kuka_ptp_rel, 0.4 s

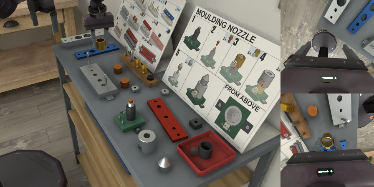R joints -41 134 28 118 -56 18 99, 428 -281 94, 0 0 -100, -77 63 0, 37. L joints 114 8 -106 109 -71 19 -170, 374 -31 129, 0 0 -100, 0 -100 0, 110. Torso joints 721. Base. Camera -350 -953 611, 68 42 -60, 53 -85 1

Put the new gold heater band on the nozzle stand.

R: PTP_REL {A1 13.46, A2 -6.37, A3 -7.80, A4 3.49, A5 -5.77, A6 3.05, A7 -18.32}
R: GRIP(31.6)
L: PTP_REL {A1 -0.02, A2 0.04, A3 -0.03, A4 -0.01, A5 0.02, A6 -0.01, A7 -0.05}
